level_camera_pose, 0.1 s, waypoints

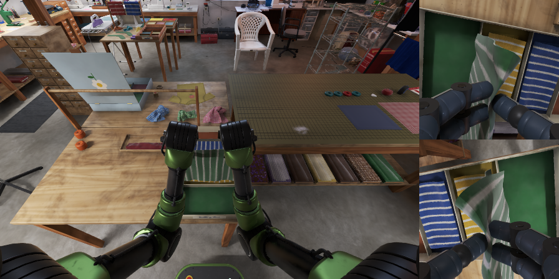R 77 524 406, 2 98 17, -7 17 -98, 0, tips 0 -9 143, 12 8 145, -12 8 145. L -81 526 404, -2 98 17, -8 -17 98, 0, tips 0 11 143, 12 -5 145, -12 -5 145. Base. Head 0 48. Camera 881, 0 74 67, 100 0 0
R519631352502598517493517402000t500500500i500500500m500500500 L480631351498598517492483598000t500500500i500500500m500500500 B500500500 E500500

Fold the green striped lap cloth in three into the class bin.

R519631352501598518492518402000t500502500m500499499 L480631351498598518492482598000t500498499i500501499m500501499 B500499500 E499500
